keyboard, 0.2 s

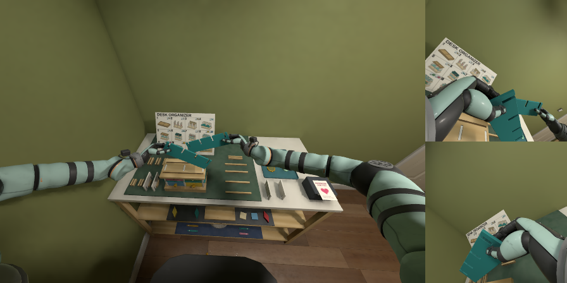R 55 444 498, -98 12 18, 20 16 97, 1, tips 13 32 104, 19 45 105, 3 46 105. L -189 441 431, 100 6 7, 8 -11 -99, 1, tips 13 -32 104, 18 -45 105, 4 -46 105. Base. Camera 1596, 0 68 74, 100 0 0

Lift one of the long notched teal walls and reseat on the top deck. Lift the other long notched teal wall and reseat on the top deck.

R> d12 s3 k3 e2 l1 x1 L> r1 s2 k2 q2 j1 x1
